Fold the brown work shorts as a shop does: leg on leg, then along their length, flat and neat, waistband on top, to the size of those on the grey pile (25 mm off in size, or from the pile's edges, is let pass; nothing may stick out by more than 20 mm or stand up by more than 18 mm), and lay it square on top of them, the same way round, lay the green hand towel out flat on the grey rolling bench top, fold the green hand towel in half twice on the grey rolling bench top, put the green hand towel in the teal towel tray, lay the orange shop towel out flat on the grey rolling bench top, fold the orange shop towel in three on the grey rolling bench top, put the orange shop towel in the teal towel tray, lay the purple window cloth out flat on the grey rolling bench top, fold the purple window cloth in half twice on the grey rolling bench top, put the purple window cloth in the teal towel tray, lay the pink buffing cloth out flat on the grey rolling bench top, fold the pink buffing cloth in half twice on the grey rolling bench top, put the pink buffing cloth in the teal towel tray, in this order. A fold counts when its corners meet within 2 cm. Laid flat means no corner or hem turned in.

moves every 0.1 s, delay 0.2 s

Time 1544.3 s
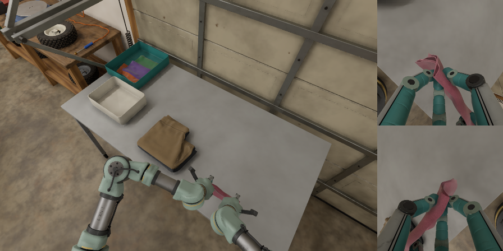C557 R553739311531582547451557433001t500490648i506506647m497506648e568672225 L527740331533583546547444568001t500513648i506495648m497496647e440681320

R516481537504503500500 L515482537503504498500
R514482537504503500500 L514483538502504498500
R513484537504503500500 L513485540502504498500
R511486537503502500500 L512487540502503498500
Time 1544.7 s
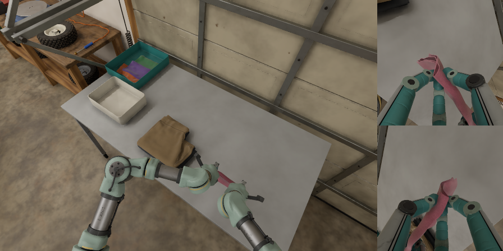C557 R558733323532581549449559437001t500490648i506506647m497506648e565672229 L532734343536581547549441565001t500513648i505495648m497496647e440682320

R510488537503502499500 L511487540502503498500
R509491538503502500500 L510488541502503498500
R509492538504503500500 L509491542502503499500
R508494536 L509494540502503499500
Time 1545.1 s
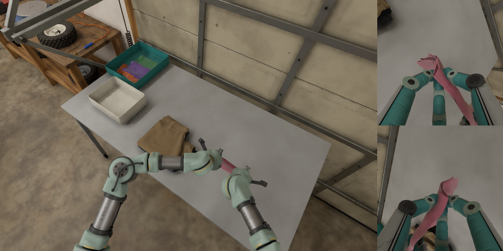C557 R563728339534579551447561441001t500490648i506506647m497506648e556677241 L537728360540579547550439561001t500513648i505495648m497496647e444685321

R507495532503502499500 L509495536502503498500
R505497525503502499500 L508497528502502498500
R503499517 L505497520
R501499508 L503498509
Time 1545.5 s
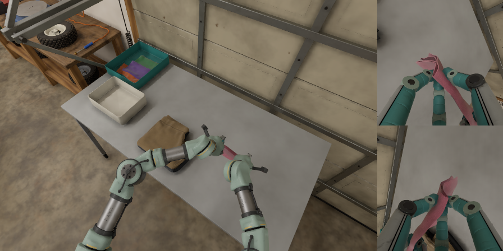C557 R566726353535577553445563444001t500490648i506506647m497506648e546685252 L541727375543578546552437558001t500513648i505495648m497496647e451690319

R500498501
L500499498501500500500
hold
L499499498
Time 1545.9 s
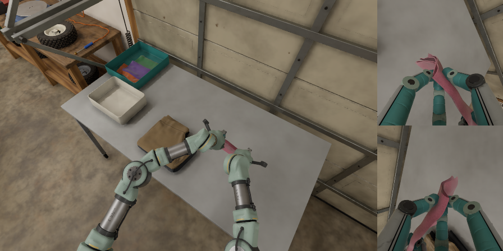C557 R567726357536577553445564446001t500490648i506506647m497506648e542687254 L542726379543577547552436557001t500513648i505495648m497496647e454691319

hold
hold
R500499496 L499498497
R500499495
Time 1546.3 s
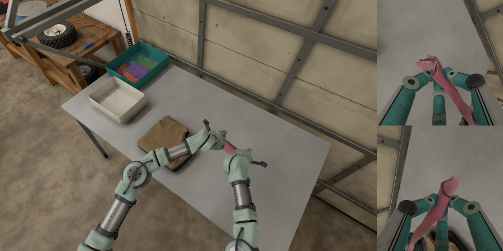C557 R567726357536576553445564446001t500490648i506506647m497507648e542687254 L542726379543577547552436557001t500513648i505495648m497496647e454691319

hold
R499499496
hold
hold
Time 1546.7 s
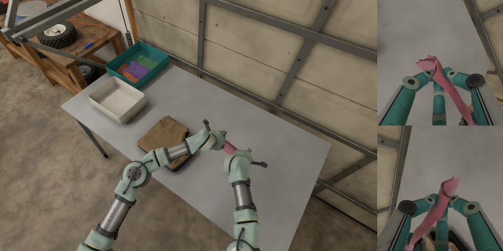C557 R567726356536576553445564446001t500490648i506506647m497506648e543687254 L542726379543577547552436557001t500513648i505495648m497496647e454691319

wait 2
B500501500
B501504500
B503509501
B506514502
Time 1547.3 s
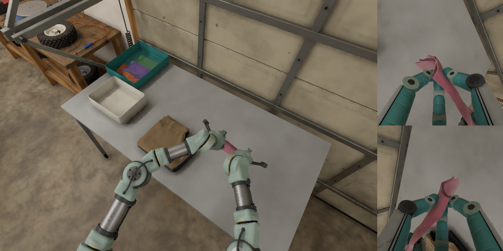C557 R567726356536576554445564446001t500490648i506506647m497506648e543687254 L542726379543577547552436557001t500513648i505495648m497496647e453691319

B508520503
B509525503
B511530503
R497498498500500500500 B513534504
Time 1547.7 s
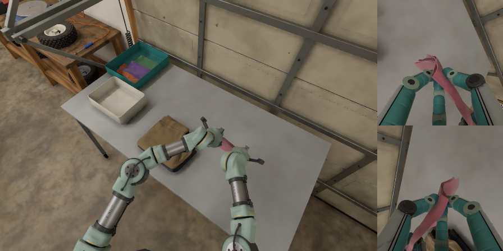C557 R562726362536576554445564446001t500490648i506506647m497506648e538687261 L537726385543577548552436557001t500513648i505495648m497496647e448691326

B515539504
B516544505
L498499499 B517548505
B519552506
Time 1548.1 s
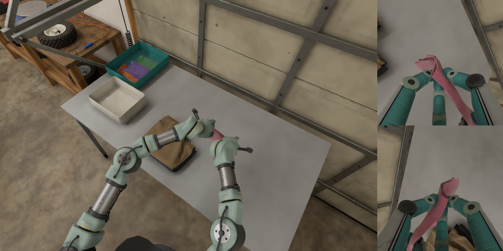C557 R552726376535576554446564445001t500490648i506506647m497506648e528687276 L527726399542577548551436557001t500513648i505495648m497496647e437691339

B521555507
B522559507
B522562507
B523565507
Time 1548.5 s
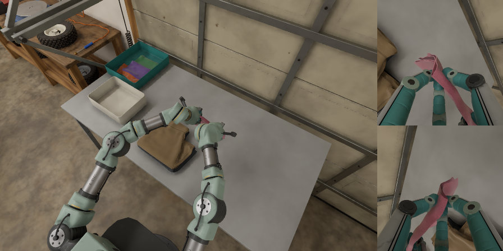C557 R535726397534577555447564444001t500490648i506506647m497506648e513687297 L510726419542577549550436558001t500513648i505495648m497496647e421691359

B525567508
B526569508
B526571508
B526573508
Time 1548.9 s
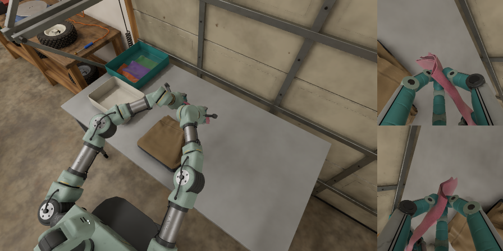C557 R517726419533577555448564443001t500490648i506506647m497506648e499687316 L492726440541577549549436559001t500513648i505495648m497496647e406690376

B527574509
R499498497 B527574509
B527574509
B527575508
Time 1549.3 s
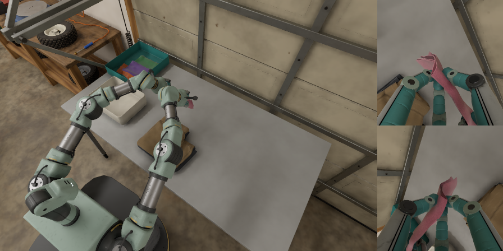C557 R491726450531577556449564442001t500490648i506506647m497506648e473687350 L465726471539577551547436561001t500513648i505495648m497496647e378690407

B528574508
B527573508
B526572509
B525570508
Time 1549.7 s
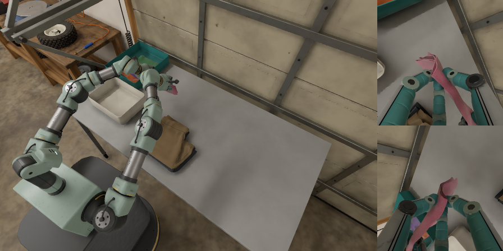C557 R467726478530577557451564441001t500490648i506506647m497506648e451687377 L440726498538577551546436562001t500513648i505495648m497496647e355690432

B525568508
B524566507
B523563507
B522560507
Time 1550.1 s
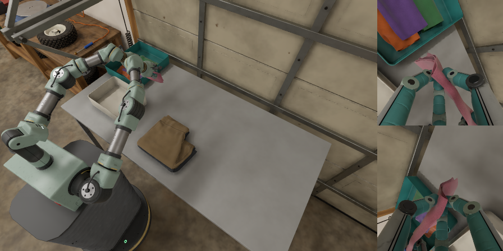C557 R446726500529577557452564440001t500490648i506506647m497506648e435686395 L418726519537577552544436563001t500513648i505495648m497496647e338690449

B521556507
B520553506
B518549505
B517545505
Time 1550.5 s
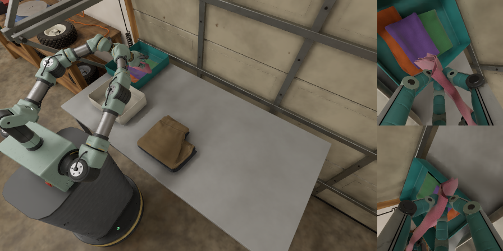C557 R422726524528577558453564439001t500490648i506506647m497506648e412687421 L394726543536577553543436564001t500513648i505495648m497496647e314690472

B515541505
B514536504
B512531503
B510526503
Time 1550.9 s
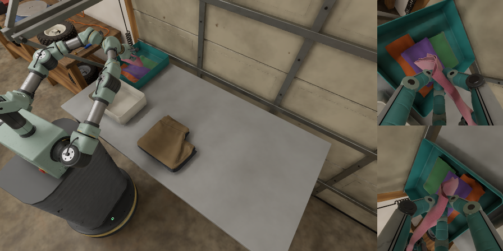C557 R407726540527577558454564438001t500490648i506506647m497506648e399686436 L379726558535577553542436564001t500513648i505495648m497496647e300690486

B507522503
B506517502
B504511501
B502505501
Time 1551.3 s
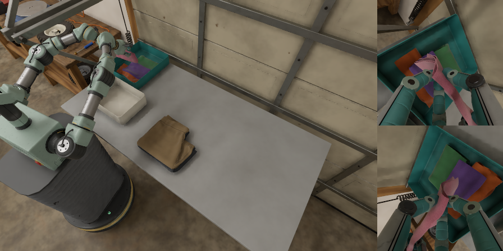C557 R398726548526577559455563437001t500490648i506506647m497506648e392686444 L370727566535577554542436565001t500513648i505495648m497496647e292690493

hold
hold
hold
hold
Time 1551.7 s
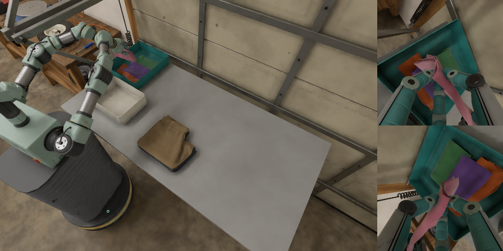C557 R396726550526577559455564437001t500490648i506506647m497506648e391686445 L368726568535577554541436565001t500513648i505495648m497496647e291690494

hold
hold
hold
hold
